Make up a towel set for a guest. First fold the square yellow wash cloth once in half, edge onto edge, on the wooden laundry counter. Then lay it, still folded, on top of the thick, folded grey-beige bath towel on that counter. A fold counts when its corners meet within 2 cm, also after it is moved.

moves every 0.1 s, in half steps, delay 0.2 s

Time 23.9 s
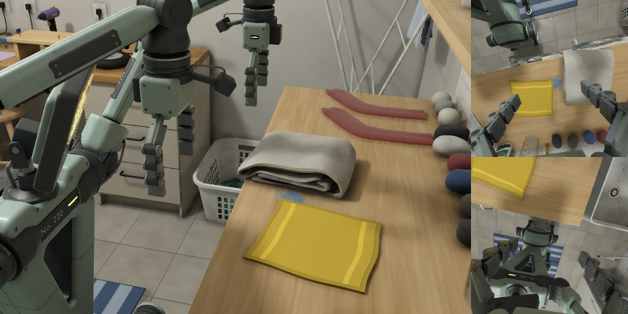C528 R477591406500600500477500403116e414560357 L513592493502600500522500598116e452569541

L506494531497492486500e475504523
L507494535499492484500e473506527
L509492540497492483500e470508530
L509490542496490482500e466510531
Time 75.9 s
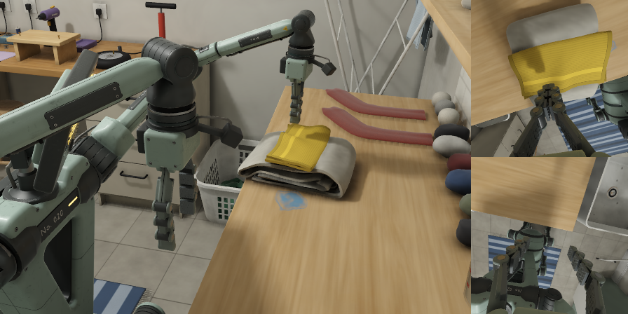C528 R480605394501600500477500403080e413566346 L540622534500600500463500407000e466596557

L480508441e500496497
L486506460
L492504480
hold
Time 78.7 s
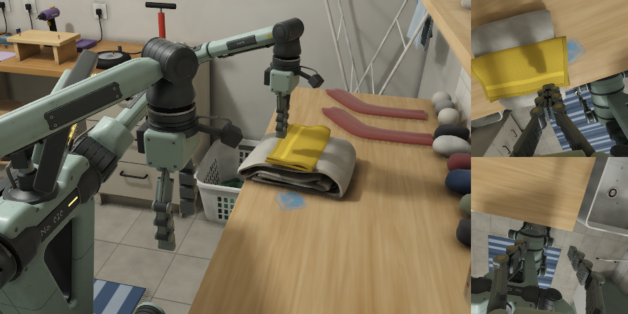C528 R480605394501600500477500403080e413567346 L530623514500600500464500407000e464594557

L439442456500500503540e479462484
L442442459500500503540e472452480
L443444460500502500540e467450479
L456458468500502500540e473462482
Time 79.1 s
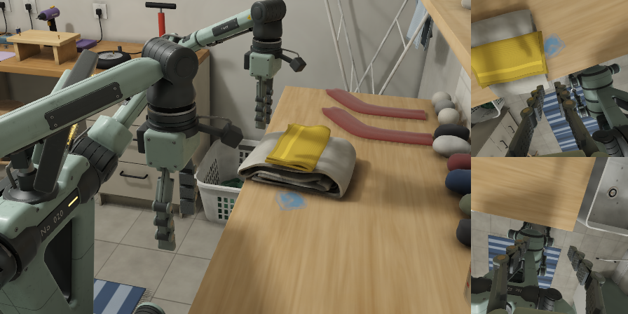C528 R480605394501600500477500403080e413567346 L516609504500600500464500407030e460588555

L472474480499500501539e480474486
L489488492
L497496497
hold
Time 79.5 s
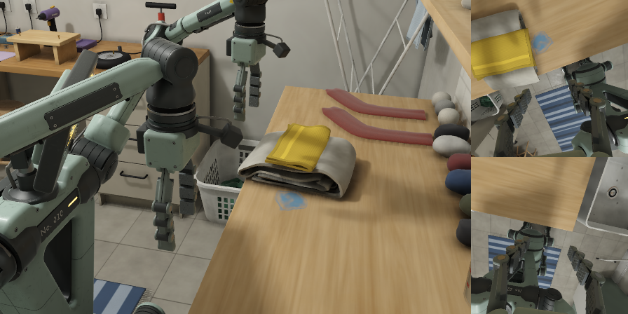C528 R480605394501600500477500403080e413567346 L507601498500600500463500407087e454579552

hold
hold
hold
hold
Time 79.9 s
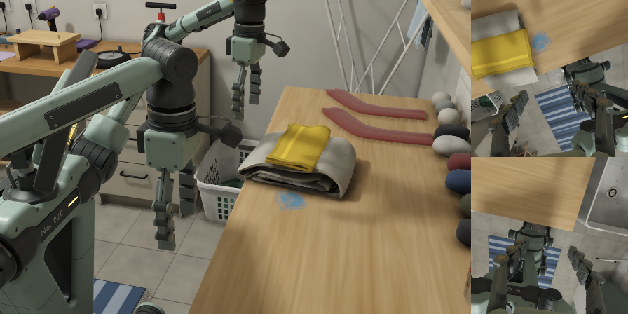C528 R480605394501600500477500403080e413567346 L507601498500600500463500407090e454579551

hold
hold
hold
hold
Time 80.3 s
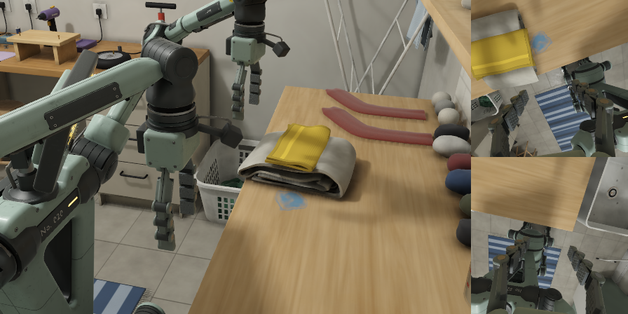C528 R480605394501600500477500403080e413567346 L507601498500600500463500407090e454579551

done
